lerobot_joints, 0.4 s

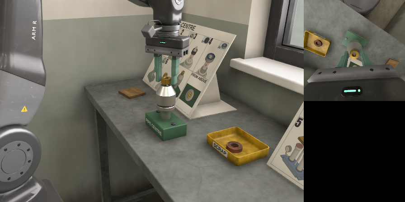R joints -18 25 84 0 71 -6, 517 81 165, 0 0 -100, -40 91 0, 38. Torso joints 380. Base. Camera 28 -523 425, 54 74 -39, 81 -59 0
{"j1.pos": -18.1, "j2.pos": 24.6, "j3.pos": 84.3, "j4.pos": -0.1, "j5.pos": 71.0, "j6.pos": -5.6, "grip.pos": 34, "t1.pos": 380.0, "forward.pos": 0.0, "left.pos": 0.0, "turn_left.pos": 0.0}

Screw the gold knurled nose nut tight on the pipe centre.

{"j1.pos": -18.1, "j2.pos": 24.5, "j3.pos": 84.3, "j4.pos": 0.0, "j5.pos": 71.1, "j6.pos": -53.6, "grip.pos": 34, "t1.pos": 380.0, "forward.pos": 0.0, "left.pos": -0.2, "turn_left.pos": 0.0}
